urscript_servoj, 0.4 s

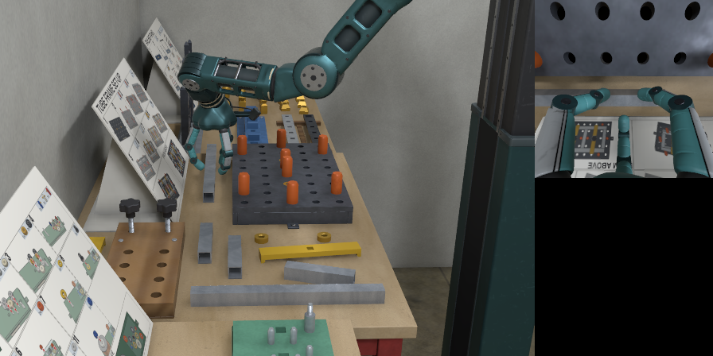R joints 20 29 64 -40 -99 -84, 480 -216 20, 0 0 -100, 49 87 0, 48, tips 0 -32 152, 28 16 152, -28 16 152. Torso joints 777. Base. Camera 425 1305 599, -4 -93 -37, -100 4 1
servoj([0.3407, 0.5101, 1.1191, -0.6982, -1.7233, -1.4723])
rq_move(173)
set_thumb([0.000, -0.032, 0.152])
set_index([0.028, 0.016, 0.152])
set_middle([-0.028, 0.016, 0.152])
set_torso([0.777])
set_base([0.000, 0.000, 0.0000])

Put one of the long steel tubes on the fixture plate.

servoj([0.4265, 0.5963, 0.9564, -0.6987, -1.6099, -1.4893])
set_middle([-0.028, 0.017, 0.152])
set_base([0.000, 0.000, 0.0002])
